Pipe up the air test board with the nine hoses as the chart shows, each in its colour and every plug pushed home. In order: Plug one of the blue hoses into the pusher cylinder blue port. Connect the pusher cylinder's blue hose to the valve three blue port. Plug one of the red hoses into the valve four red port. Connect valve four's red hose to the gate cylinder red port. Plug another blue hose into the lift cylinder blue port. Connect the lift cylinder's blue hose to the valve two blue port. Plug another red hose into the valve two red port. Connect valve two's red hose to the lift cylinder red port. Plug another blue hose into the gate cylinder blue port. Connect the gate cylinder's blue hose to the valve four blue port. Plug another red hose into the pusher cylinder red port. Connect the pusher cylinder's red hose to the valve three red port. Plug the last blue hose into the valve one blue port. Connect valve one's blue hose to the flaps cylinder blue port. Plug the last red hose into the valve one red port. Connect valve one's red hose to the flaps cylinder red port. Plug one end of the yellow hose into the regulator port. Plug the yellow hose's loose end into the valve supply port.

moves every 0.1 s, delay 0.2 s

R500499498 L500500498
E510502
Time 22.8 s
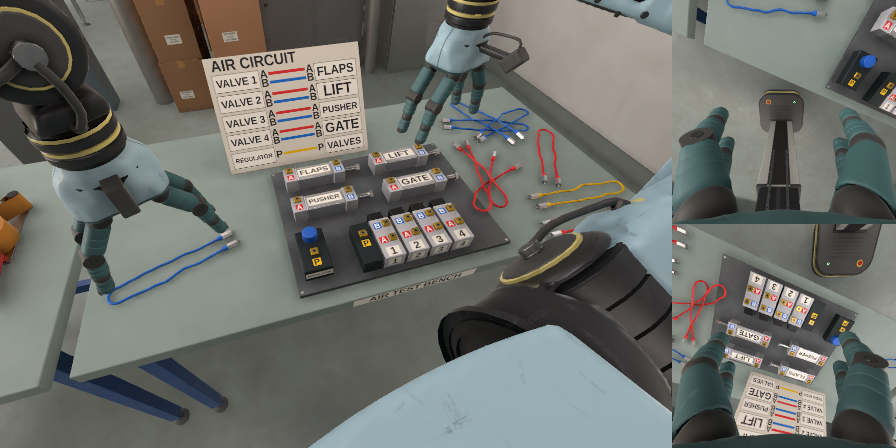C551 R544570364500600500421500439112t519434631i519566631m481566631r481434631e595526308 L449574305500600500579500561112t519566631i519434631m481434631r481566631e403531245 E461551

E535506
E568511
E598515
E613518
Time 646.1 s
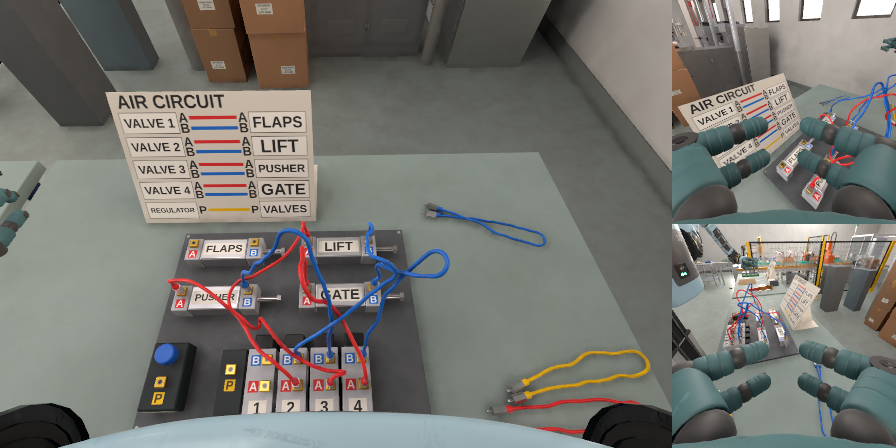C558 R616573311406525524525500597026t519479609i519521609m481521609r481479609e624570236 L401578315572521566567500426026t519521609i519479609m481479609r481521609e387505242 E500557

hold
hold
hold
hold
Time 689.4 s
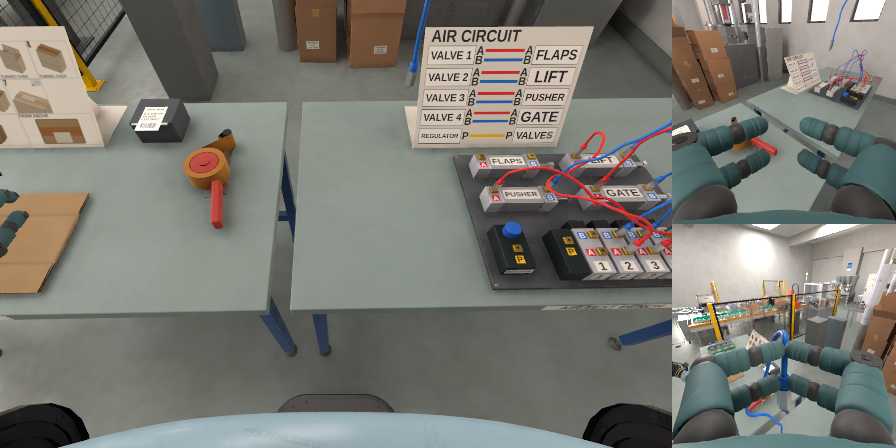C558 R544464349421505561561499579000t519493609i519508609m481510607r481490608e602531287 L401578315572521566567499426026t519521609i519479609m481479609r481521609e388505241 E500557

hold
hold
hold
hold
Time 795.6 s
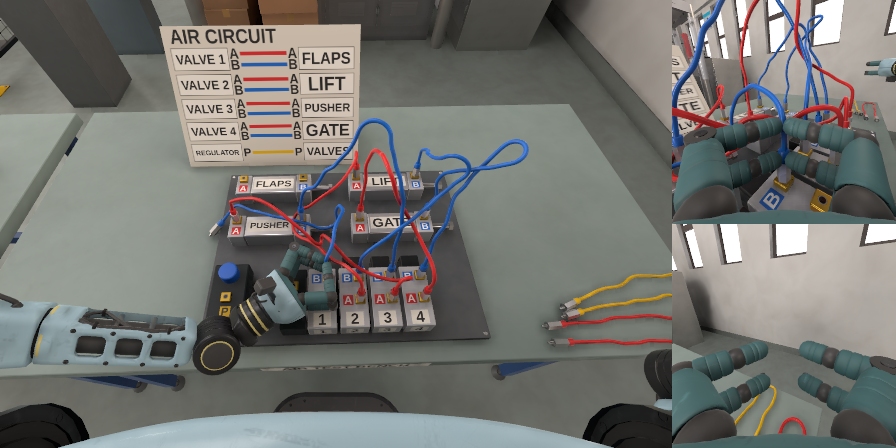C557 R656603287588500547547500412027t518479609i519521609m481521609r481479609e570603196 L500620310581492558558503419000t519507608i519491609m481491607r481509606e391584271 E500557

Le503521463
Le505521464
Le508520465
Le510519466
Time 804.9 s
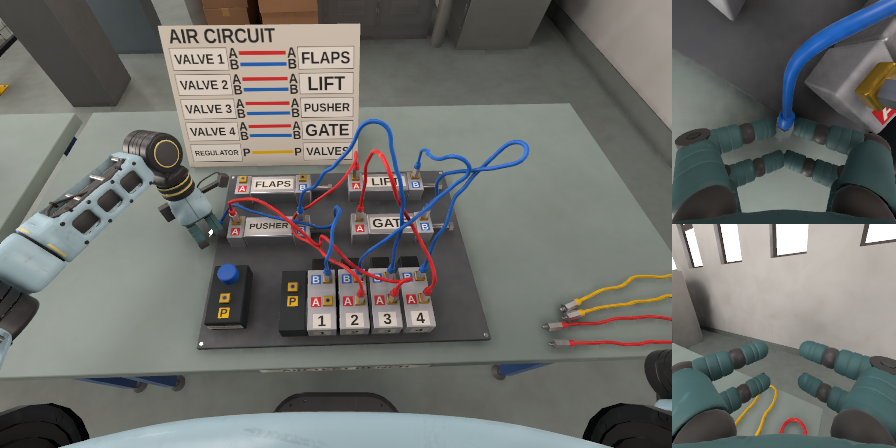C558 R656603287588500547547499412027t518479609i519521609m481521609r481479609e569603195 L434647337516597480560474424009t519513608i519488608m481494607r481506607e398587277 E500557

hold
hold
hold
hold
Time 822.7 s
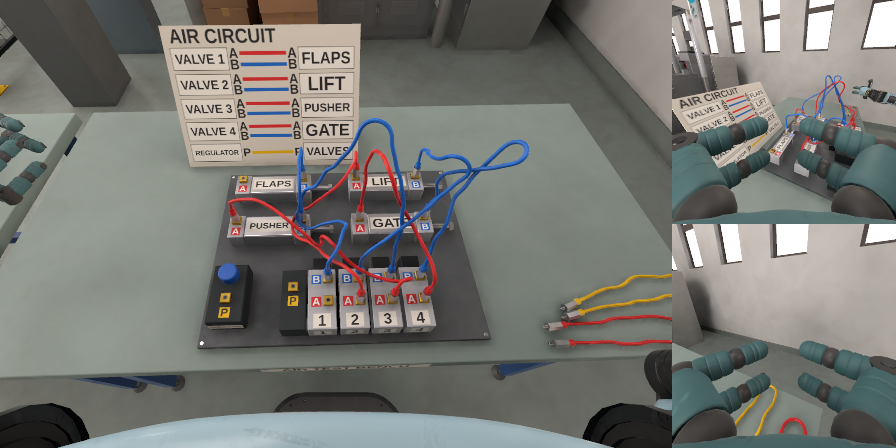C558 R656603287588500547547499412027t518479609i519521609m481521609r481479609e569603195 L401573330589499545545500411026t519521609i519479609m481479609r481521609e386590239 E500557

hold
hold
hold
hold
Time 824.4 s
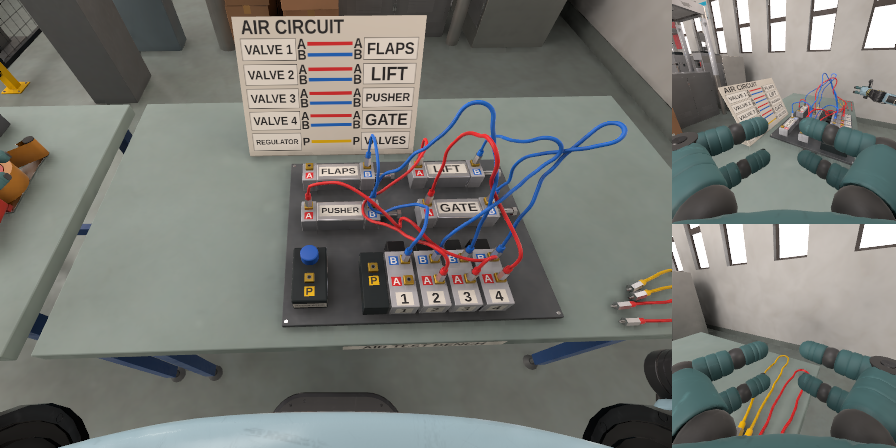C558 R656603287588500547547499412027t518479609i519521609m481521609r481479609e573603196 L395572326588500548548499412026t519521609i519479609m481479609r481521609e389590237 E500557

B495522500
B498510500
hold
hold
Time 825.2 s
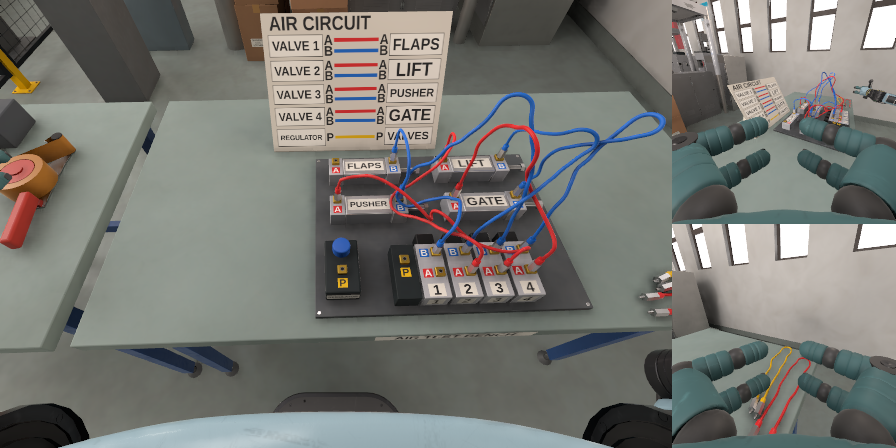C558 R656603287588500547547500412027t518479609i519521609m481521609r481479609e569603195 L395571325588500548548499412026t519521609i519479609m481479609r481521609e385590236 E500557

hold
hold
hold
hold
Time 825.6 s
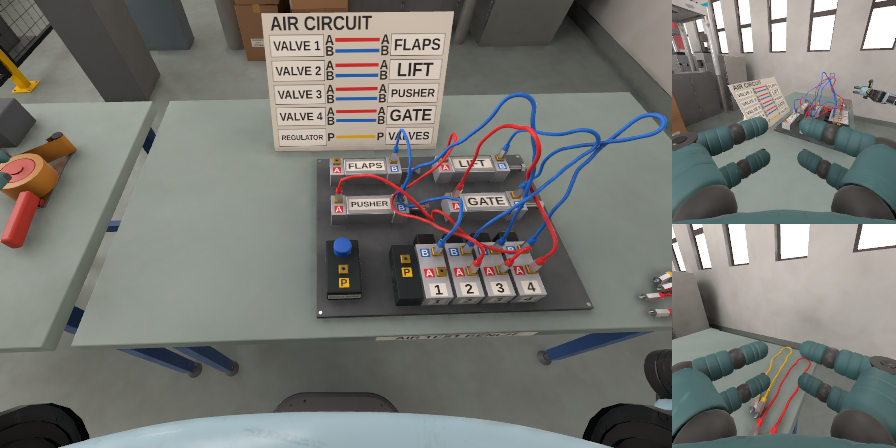C558 R656603287588500547547499412027t518479609i519521609m481521609r481479609e569603195 L395571326588500548548499412026t519521609i519479609m481479609r481521609e386590236 E500557

R503503502506490500500
R507507504512478501500
R509513506514466505500
R508520506512460512500
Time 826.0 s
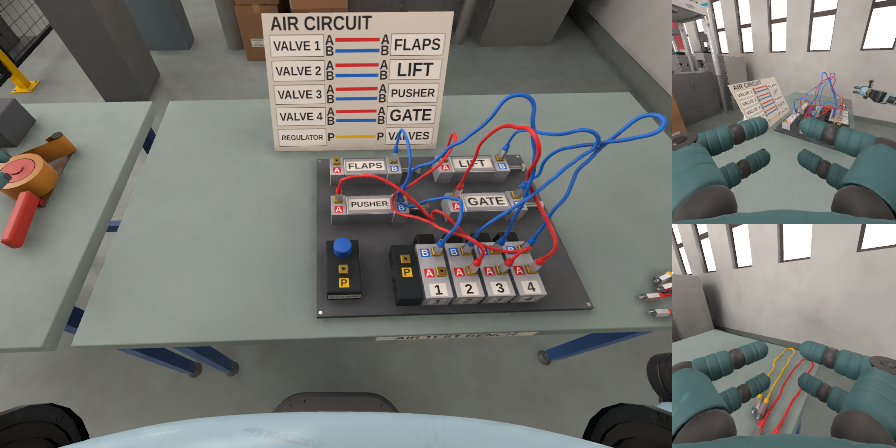C558 R656603288586498552552503414027t518479609i519521609m481521609r481479609e569603195 L395571325588500548548499412026t519521609i519479609m481479609r481521609e386590236 E500557

R507524506506460522500
R508524506499464530500
R510524507486475538500
R509526508475486542500e604398463
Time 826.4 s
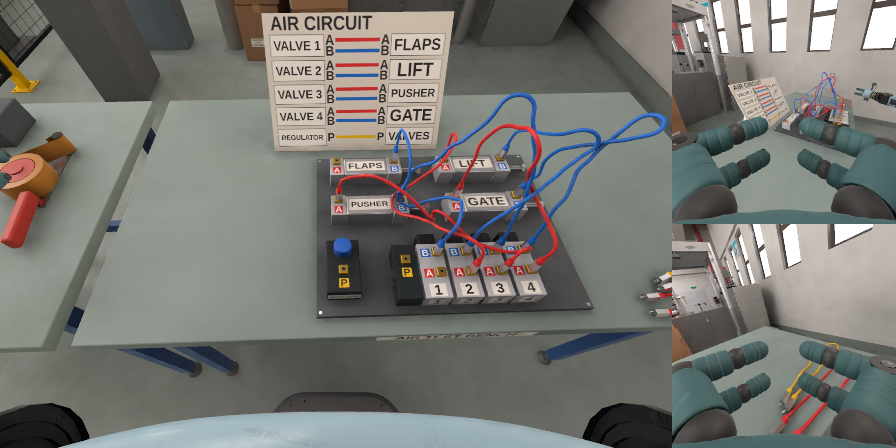C558 R659609291555500583581523446026t518479609i519521609m481521609r481479609e566607200 L395571325588500548548499412026t519521609i519479609m481479609r481521609e386590236 E500557

R504525508471497537500e584409483
R501522507473504529500e554443504
R502517505475508523500e532475513
R504515503476510520500e523495519
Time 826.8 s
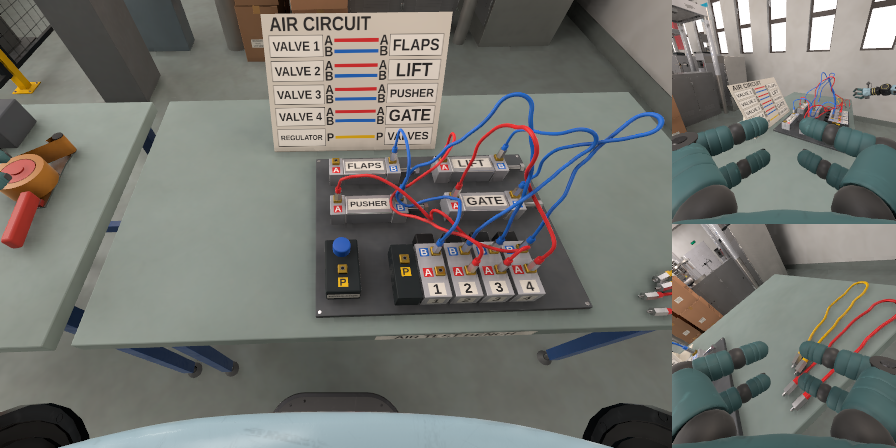C557 R660618294532541586573547451026t518479609i519521609m481521609r481479609e595581189 L395571326588500548548500412026t519521609i519479609m481479609r481521609e385590237 E500557

R505519502471515522500e522512531
R506524501464521525500e526521547
R505527500459527526500e530520561
R504527500458530525500e537502569
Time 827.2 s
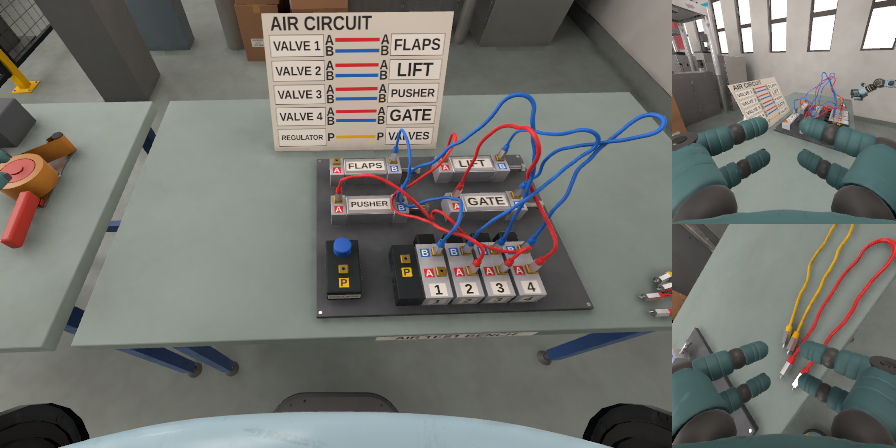C558 R661626295525572565553545429026t518479609i519521609m481521609r481479609e605576194 L395571326588500548548499412026t519521609i519479609m481479609r481521609e386590237 E500557

R501522498461530521500
R500516496466527515500
R500508494476519509500
R500502495487511504500
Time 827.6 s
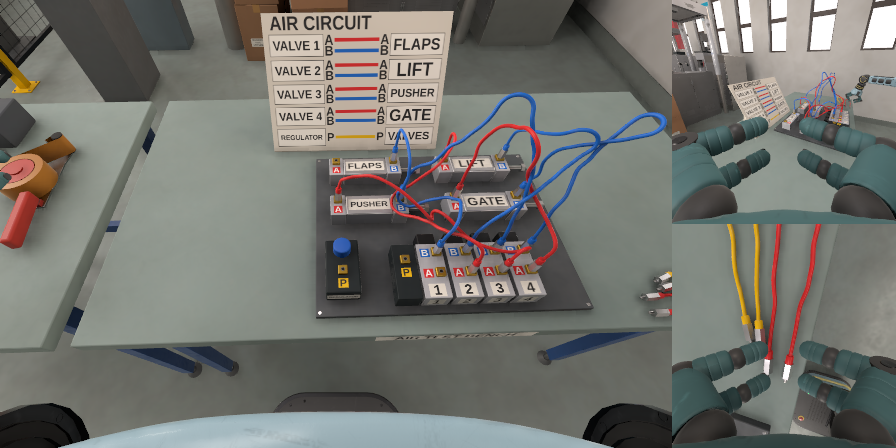C558 R661636294513598517514515402026t518479609i519521609m481521609r481479609e617579215 L395571325588500548548499412026t519521609i519479609m481479609r481521609e385590236 E500557

hold
hold
hold
hold
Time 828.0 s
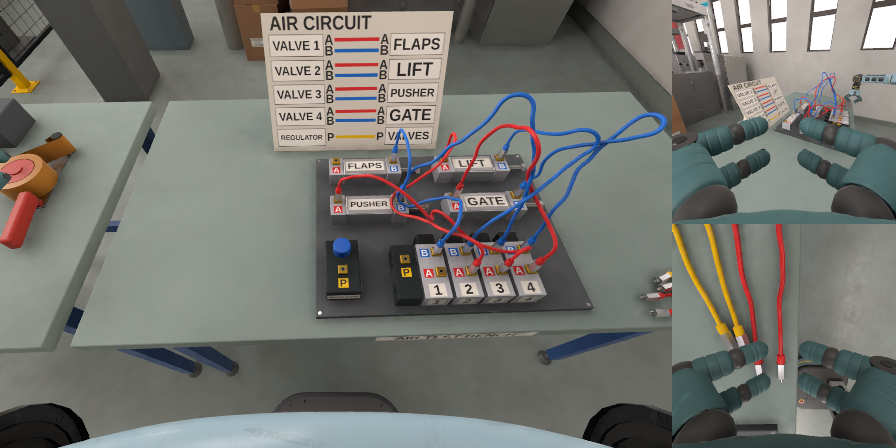C558 R661637292509600500501500400026t518479609i519521609m481521609r481479609e622573225 L395571325588500548548499412026t519521609i519479609m481479609r481521609e386590236 E500557

R500500500
hold
R500503499
R499511498501499500500
R499518498
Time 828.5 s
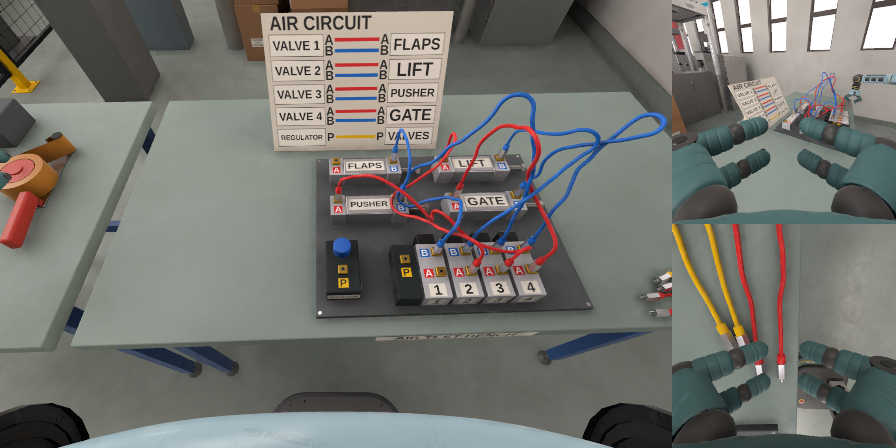C558 R661638293509600500501500400026t518479609i519521609m481521609r481479609e622573225 L395571325588500548548499412026t519521609i519479609m481479609r481521609e386590236 E500557

R499521498
R501519499
R501515499
R501511500
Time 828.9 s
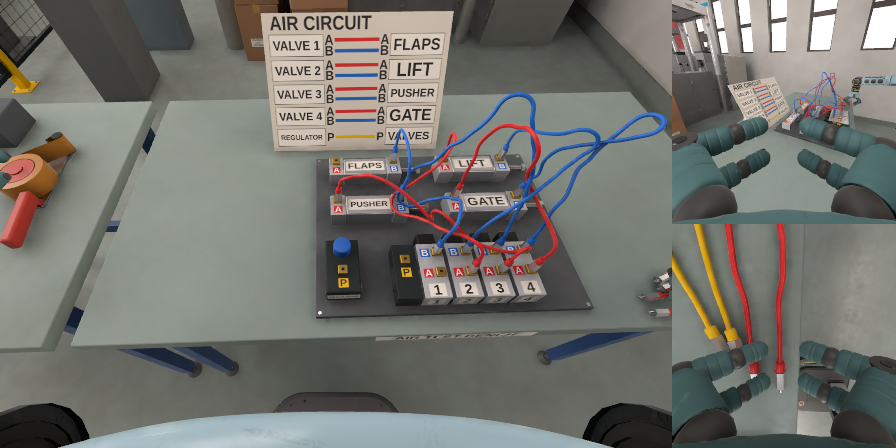C558 R661643292509600500501500400026t518479609i519521609m481521609r481479609e622575225 L395571325588500548548499412026t519521609i519479609m481479609r481521609e386590236 E500557

R500507501
R500504503
R500503504
R500502504
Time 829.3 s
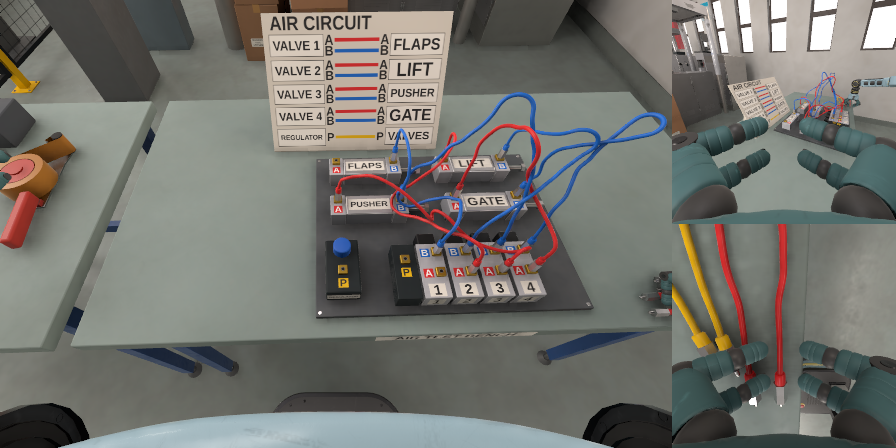C558 R661647293509600501501500400026t518479609i519521609m481521609r481479609e621576227 L395571325588500548548499412026t519521609i519479609m481479609r481521609e386590236 E500557

R500502503
R500502502
R500503501r500499501
R500503500
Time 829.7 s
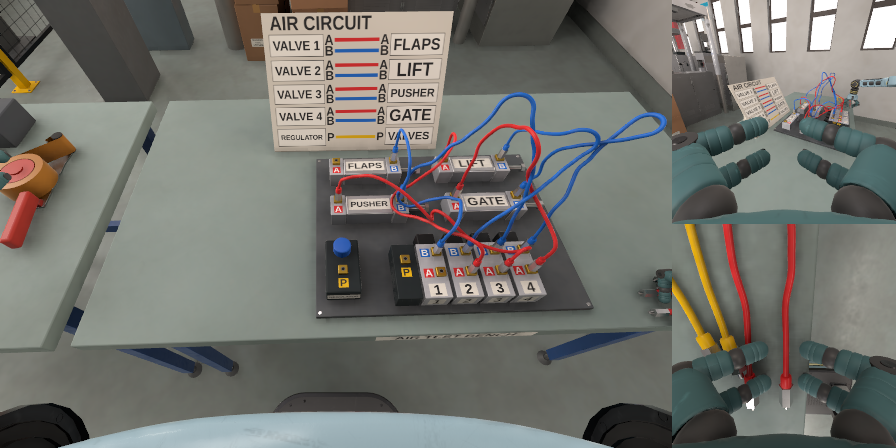C558 R662648294509600501502501400026t518479609i519521609m481521609r481480608e622576228 L395571325588500548548499412026t519521609i519479609m481479609r481521609e386590236 E500557

R500504499r500498503
R500505499r500497503
hold
Rr500496504
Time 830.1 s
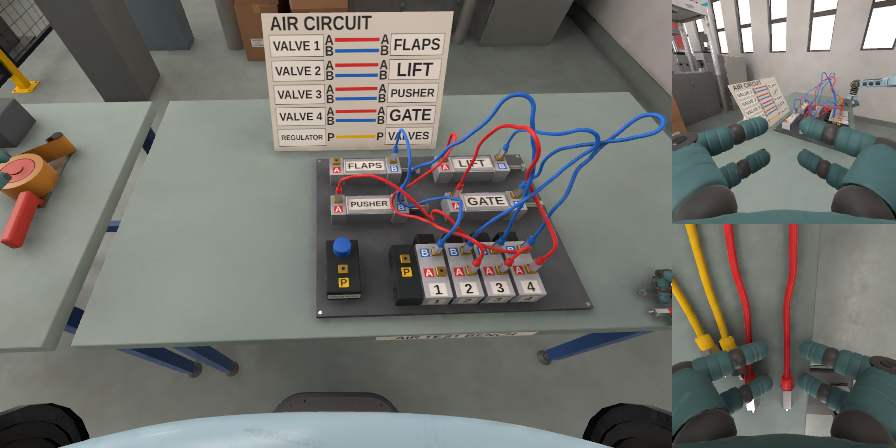C558 R662649295509600501502501400026t518479609i519521609m481521609r481481607e622576229 L395571326588500548548499412026t519521609i519479609m481479609r481521609e386590236 E500557

Rr500495504
Rm500501501
Rm500501502r500494505
Rt500504500i500496500m500498502r500500504
R500504500t500505500i500495500m500496501r500503502
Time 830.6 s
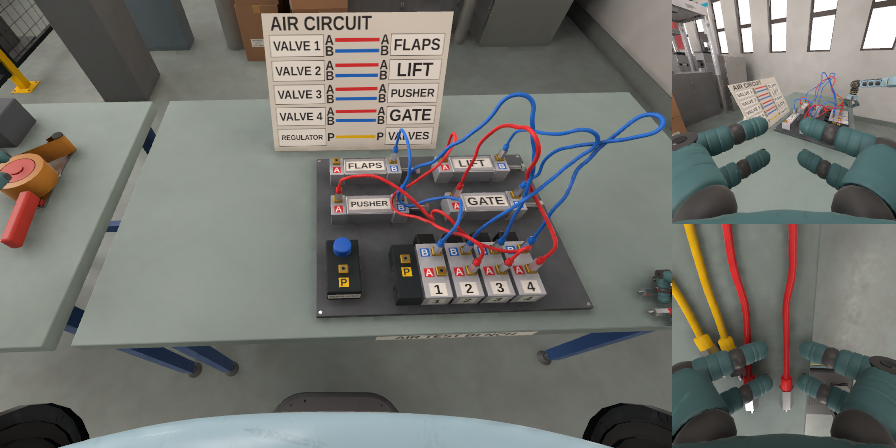C558 R662649295508600501502501400026t518479609i519521609m481521608r481481607e622576229 L395571326588500548548499412026t519521609i519479609m481479609r481521609e386590237 E500557

R500506500t500505500i500495500m500496501r500504501
Rt500505500i500495500m500496501r500504501
Rt500505500i500495500m500496501r500504501
Rt500505500i500495500m500496501r500504501
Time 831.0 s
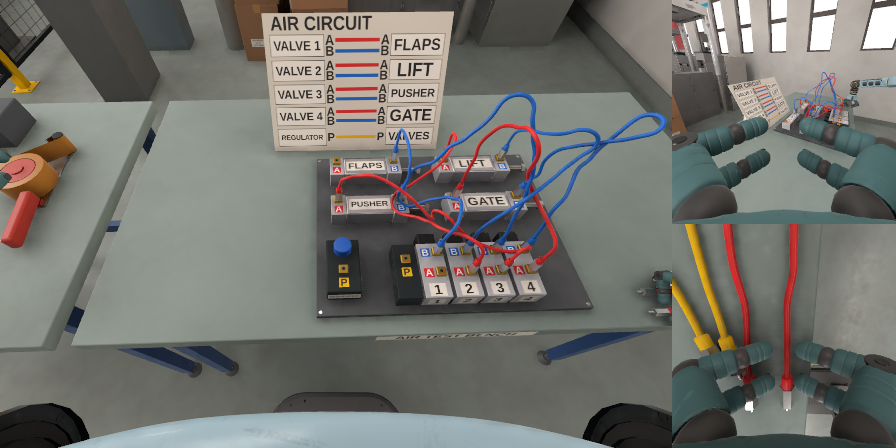C558 R662649295508600501502501400018t518483609i519517609m481517608r481484608e622576229 L395571326588500548548499412026t519521609i519479609m481479609r481521609e386590236 E500557

Rt500505500i500495500m500496501r500504501
Rt500505500i500495500m500496501r500503502
Rt500505500i500495500m500501501r500498502
Rt500505500i500495500m500502501
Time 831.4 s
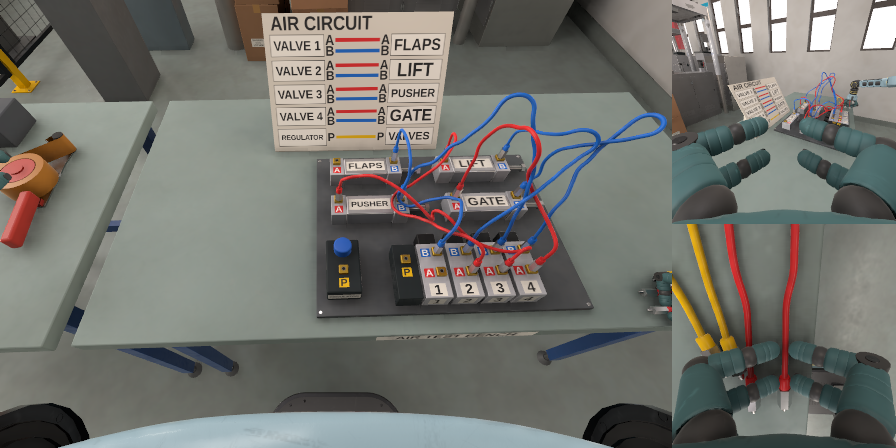C558 R662649295508600502502502400006t519490609i519511609m481513608r481488607e622576229 L395571326588500548548499412026t519521609i519479609m481479609r481521609e386590236 E500557

Rt500501499i500499499m500499500r500500501
Rt500503497i500495496m500494497r500506498
Rt500506494i500490491m500489494r500511494
Rt500509493i500487489m500486491r500514491
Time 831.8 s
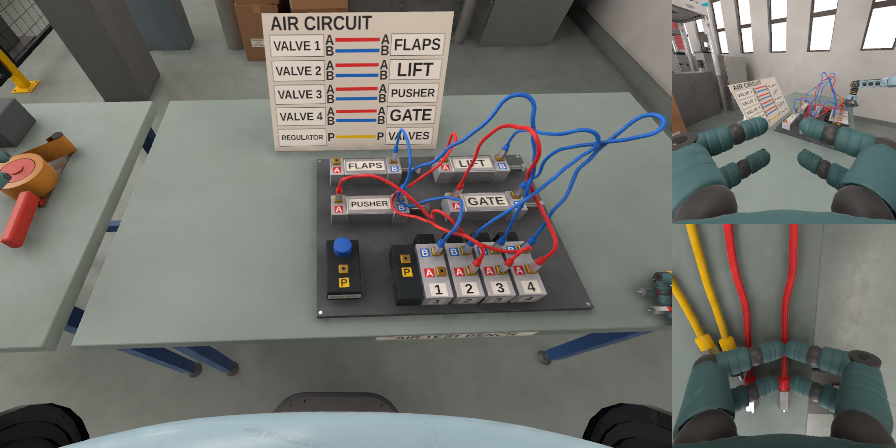C558 R662649295508600502502501400000t519494610i519508610m481512608r481488607e622576229 L395571326588500548548499412026t519521609i519479609m481479609r481521609e386590236 E500557

Rm500487492r500513492
Rt500508493
hold
hold
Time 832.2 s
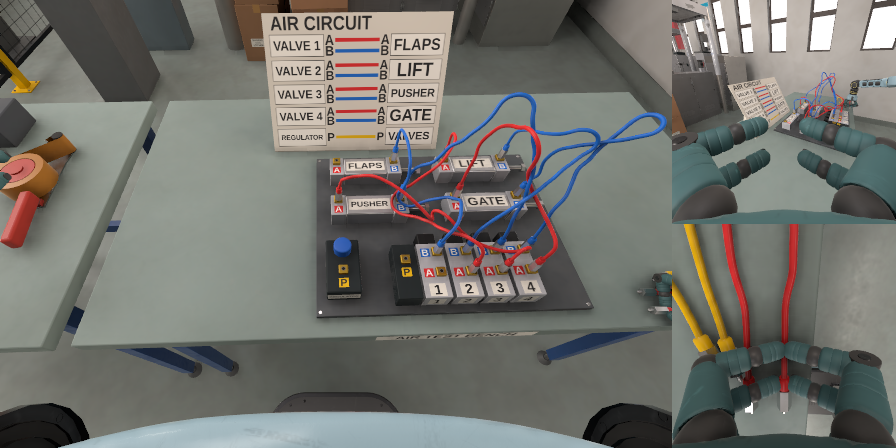C558 R662649295508600501502501400000t519494609i519507608m481511607r481490607e622576229 L395571326588500548548499412026t519521609i519479609m481479609r481521609e386590236 E500557

R500498499e502495500
R500492500
R500483500
R499477500t500506495i500491493m500491494r500509494
R499481499t500504497i500494496m500494497r500506497
Ri500493495m500493496r500507496
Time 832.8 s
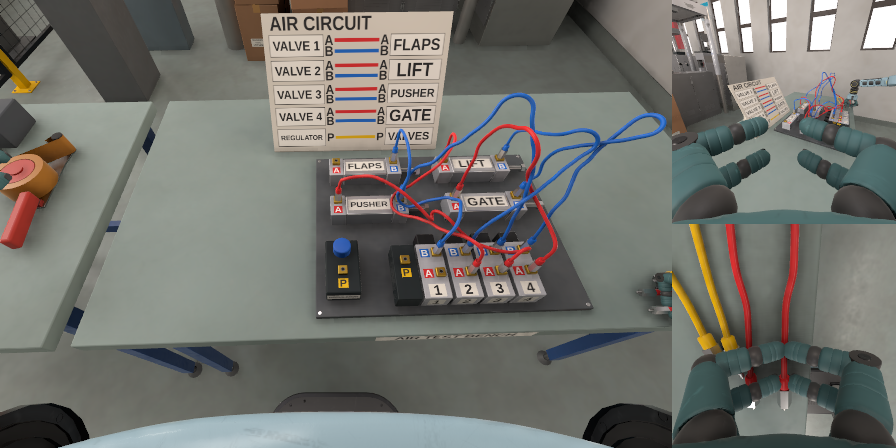C558 R661647295509600501502501400000t519494609i519507608m481511608r481490608e622575228 L395571325588500548548499412026t519521609i519479609m481479609r481521609e385590236 E500557

Ri500494496m500494496r500506496
hold
hold
R500499499
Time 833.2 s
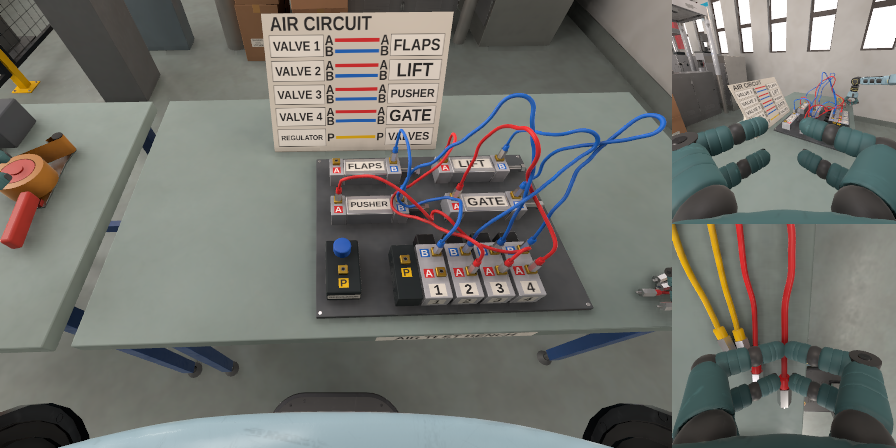C558 R661643295509600501502501400000t519494609i519507609m481511609r481489609e622574228 L395571325588500548548499412026t519521609i519479609m481479609r481521609e386590236 E500557

hold
hold
R499499499
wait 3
R500498500t500503497m500494496r500506496
R500496502t500501499i500497498m500496498r500504498
R500495503t500498500i500501500m500497500r500502500
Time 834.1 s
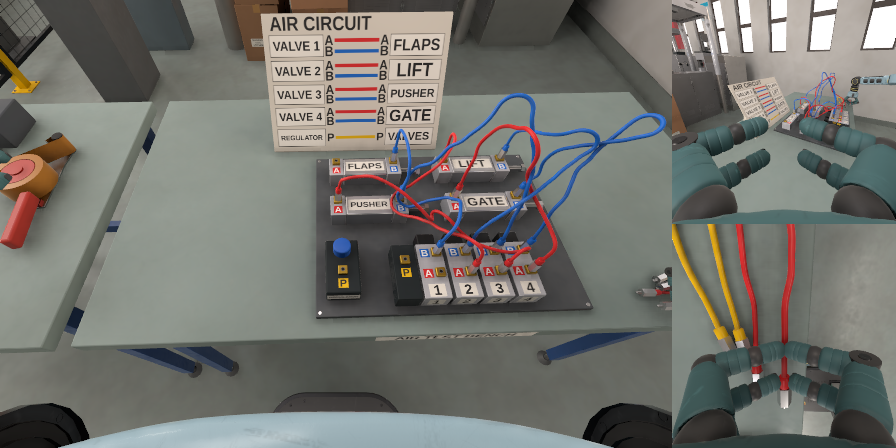C558 R661642295509600501502501400000t519494609i519507609m481511609r481489609e622574227 L395571325588500548548499412026t519521609i519479609m481479609r481521609e386590236 E500557

R500495504t500497500i500502500m500498500
Rr500502500
Rm500497498r500503499
Rm500496498
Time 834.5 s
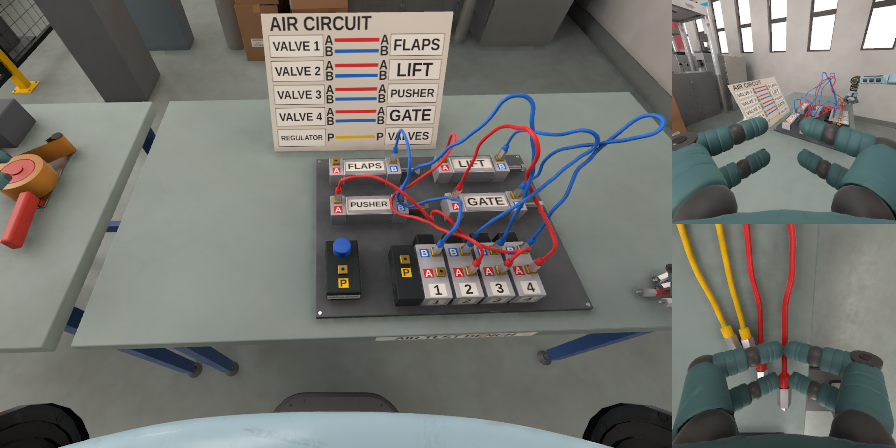C558 R661641296509600501502501400001t519492609i519508609m481512610r481489610e623573228 L395571325588500548548499412026t519521609i519479609m481479609r481521609e386590236 E500557

Rr500504498
Rm500495498
Rm500495497
Rt500505500i500495500m500498498r500502498
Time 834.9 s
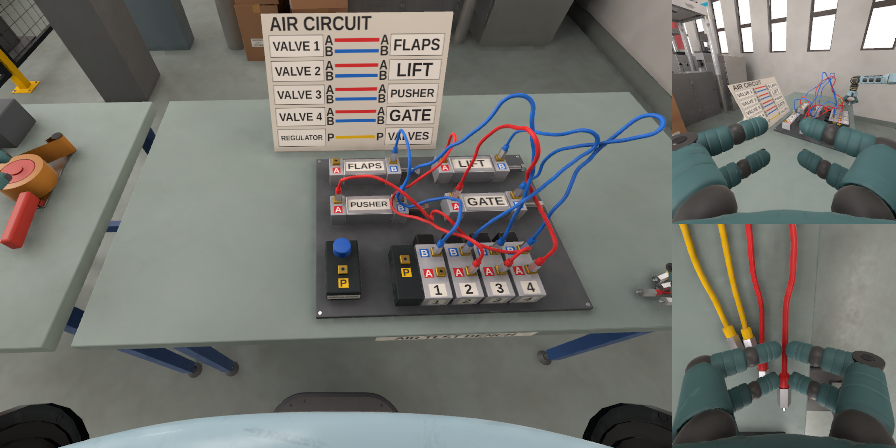C558 R661641296509600501502501400003t519491609i519509609m481512610r481489610e623573229 L395571325588500548548499412026t519521609i519479609m481479609r481521609e386590236 E500557

hold
Rt500502500i500498500
Rt500499499i500499498m500495497r500504497
hold
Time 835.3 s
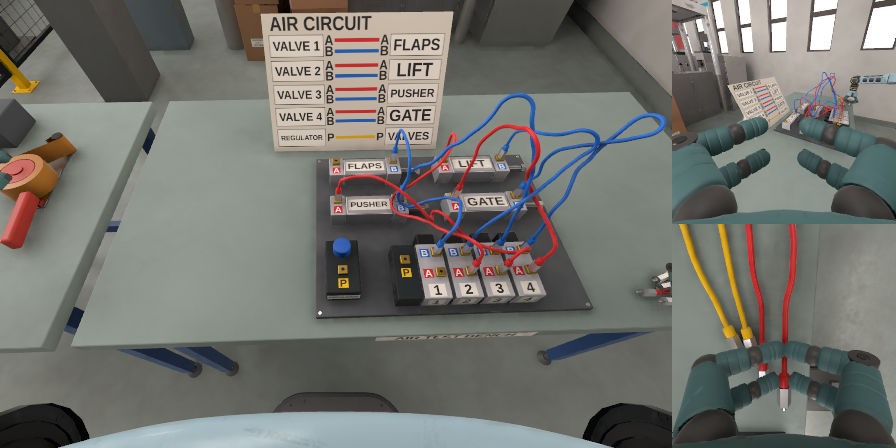C558 R661641296509600501502501400000t519494609i519507610m481512610r481488610e623573229 L395571325588500548548499412026t519521609i519479609m481479609r481521609e386590236 E500557

hold
Rt500502498i500497498m500494496r500506496
Rt500505496i500493494m500489492r500511492
Rt500506496i500492493m500488491r500512491
Rt500502499i500497498m500493495r500507496
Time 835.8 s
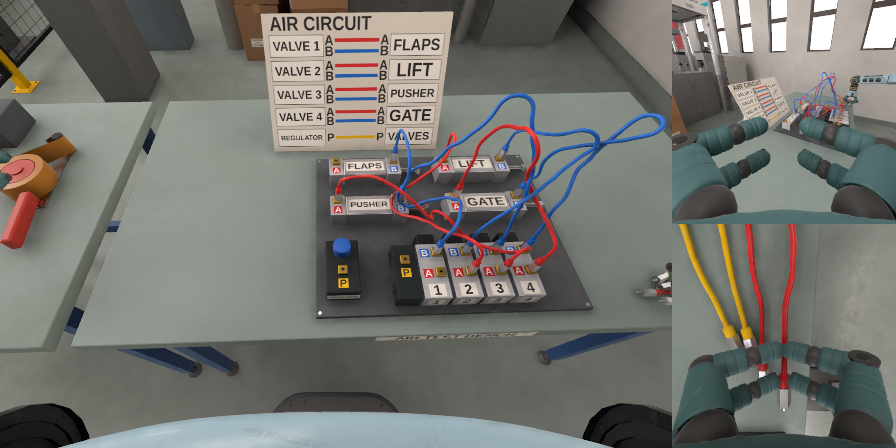C558 R661641296509600501502501400000t519493608i519506608m481511610r481489609e623573229 L395571325588500548548499412026t519521609i519479609m481479609r481521609e386590236 E500557

Rt500498501i500502501m500497498r500503498
hold
Ri500501500m500499500r500501500
Rt500502499i500497498m500497499r500503499
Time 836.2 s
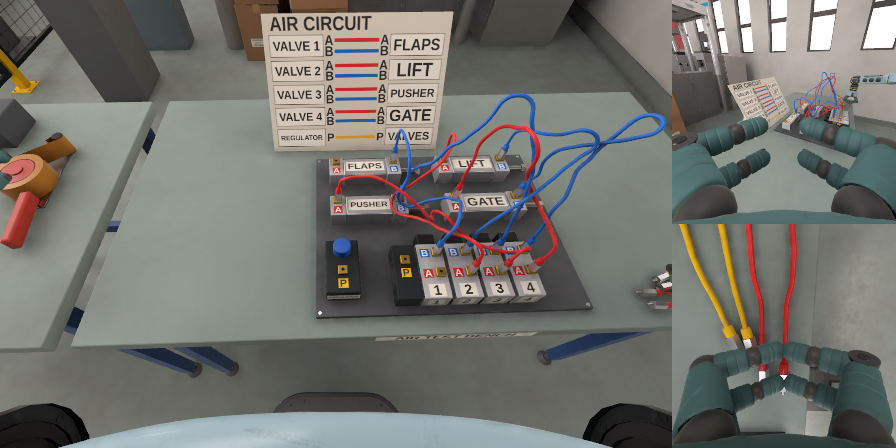C558 R661641296509600501502501400000t519493608i519507608m481507607r481493607e623573229 L395571325588500548548499412026t519521609i519479609m481479609r481521609e386590236 E500557

Rt500503498i500495497m500496498r500504498
Rt500504498i500495497m500496497r500504497
R499499498t500501499i500498498m500499498r500501498
R499498497t500493501i500507501m500507501r500494501
R499498495t500486502i500514502m500513502r500487502
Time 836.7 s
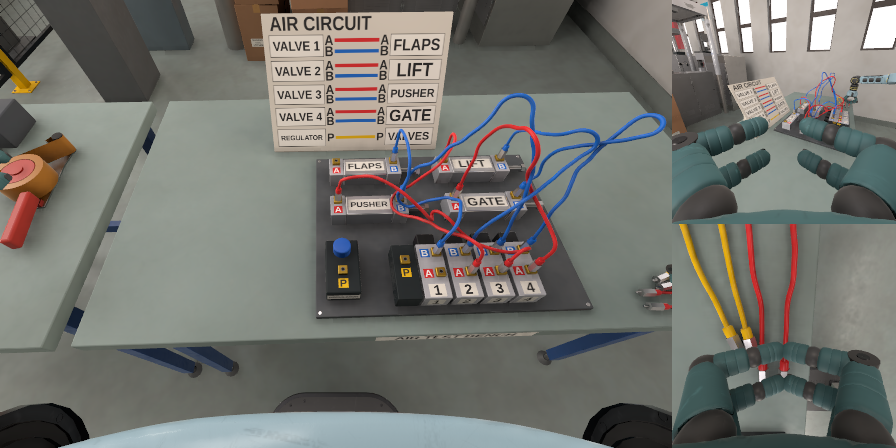C558 R661641296509600501502501400000t519494607i519506607m481506607r481494607e623573229 L395572325588500548548499412026t519521609i519479609m481479609r481521609e386590236 E500557

R499497495499500500500t500486501i500515502m500514502r500486502
R499498496i500510501
Rt500497500
hold
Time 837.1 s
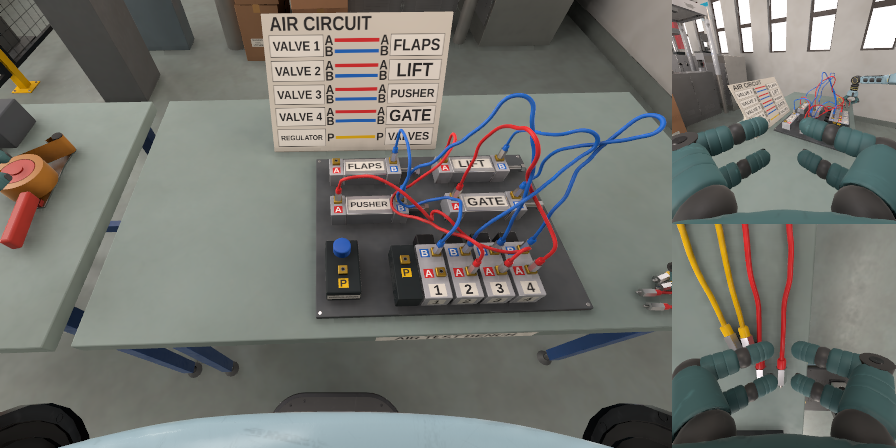C558 R661640295509600500501500400019t519482609i519517609m481516609r481484609e622573228 L395572325588500548548499412026t519521609i519479609m481479609r481521609e386590236 E500557

hold
hold
R499505497501504500500
R499511496501506500500
R499515496501506500500
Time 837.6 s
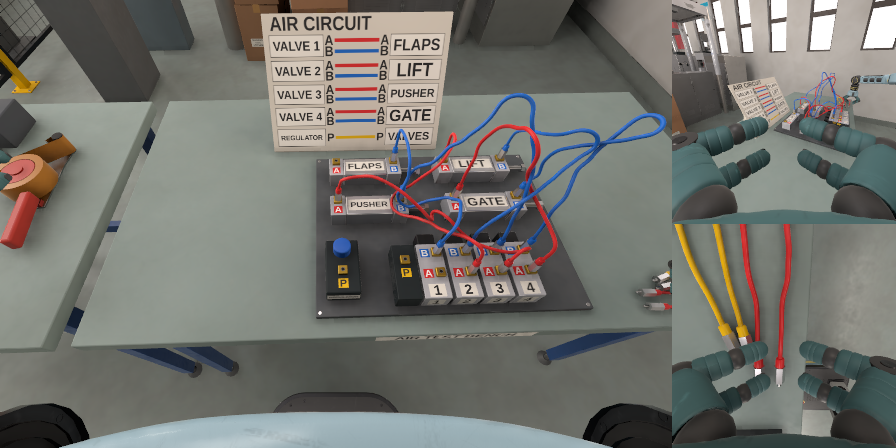C558 R661640295509600500501500400027t519479609i519521609m481521609r481479609e622573228 L395572325588500548548499412026t519521609i519479609m481479609r481521609e386590236 E500557

R500515497
R500513498
R500510499
R500507501500500500500
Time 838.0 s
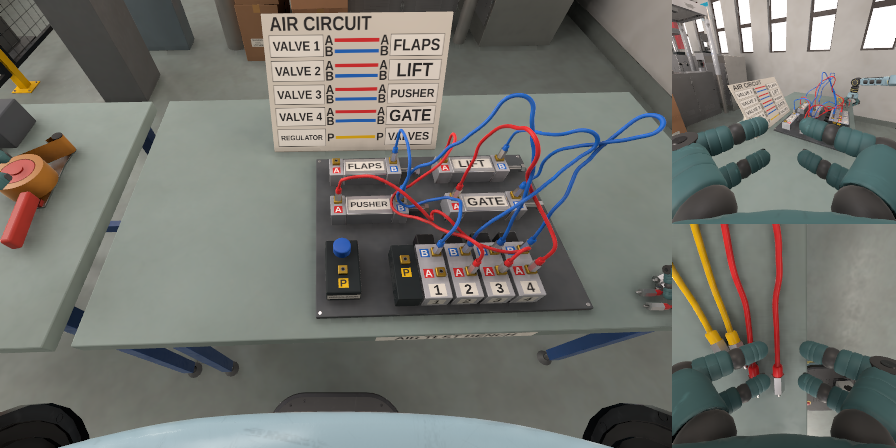C558 R661645294509600500495500400027t519479609i519521609m481522609r481479609e622575227 L395571325588500548548499412026t519521609i519479609m481479609r481521609e386590236 E500557

R501505503
R501503504
R501502504e502497505
R500502505r500500501e502496505
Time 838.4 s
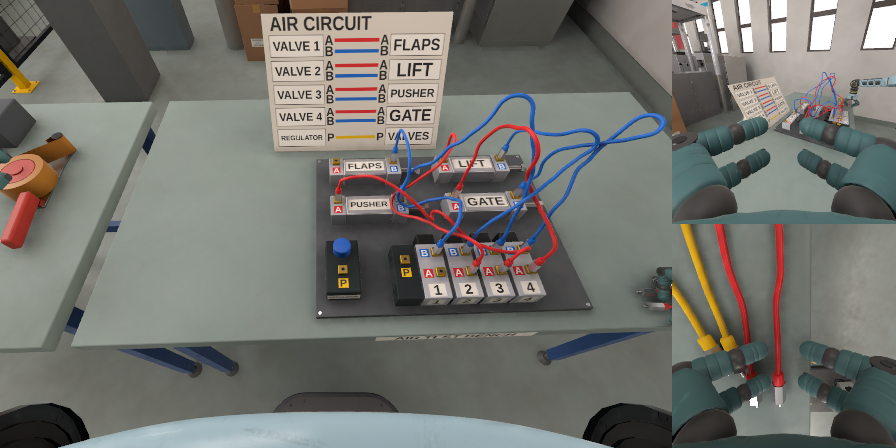C558 R661648295509600500495500400027t519479609i519521609m481522609r481479609e622576229 L395572325588500548548499412026t519521609i519479609m481479609r481521609e386590236 E500557

R500502505
hold
R500503501r500498502
R500504498
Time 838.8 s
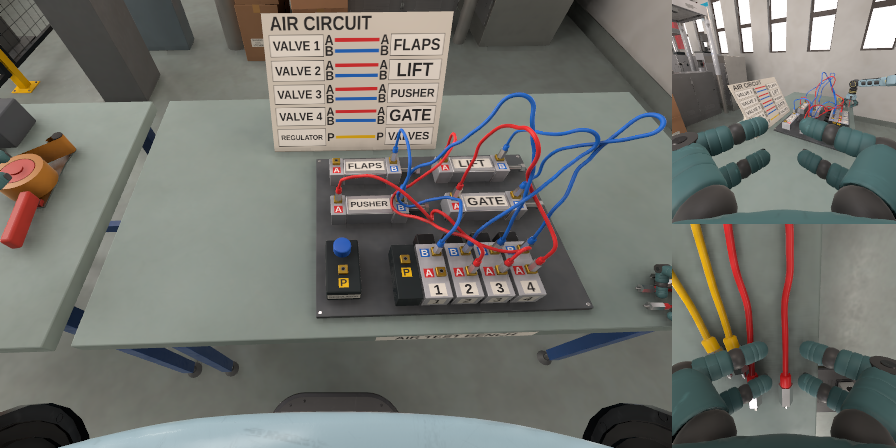C558 R661648297509600500495500400027t519479609i519521609m481522609r481481608e623575231 L395571325588500548548499412026t519521609i519479609m481479609r481521609e386590236 E500557

R500504496r500496503
hold
R500503498
Rr500495503
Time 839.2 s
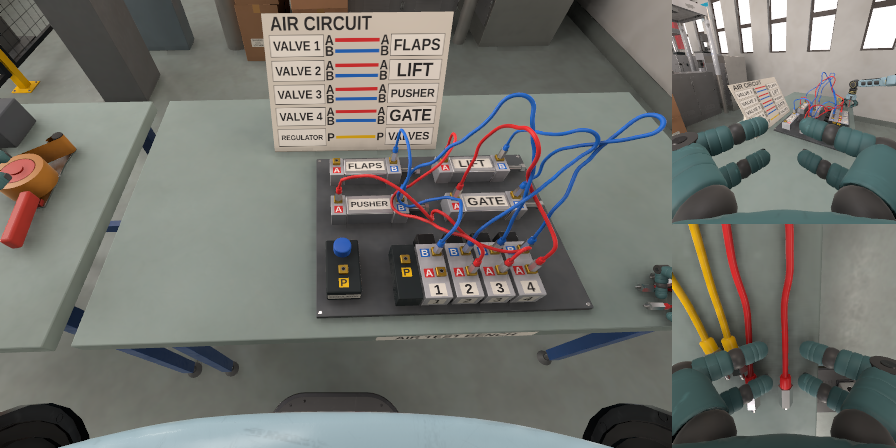C558 R661649297508600501495501400027t519479609i519521609m481521609r481481608e623575231 L395571326588500548548499412026t519521609i519479609m481479609r481521609e386590236 E500557

Rr500495503
Rm500500501r500495504
hold
hold
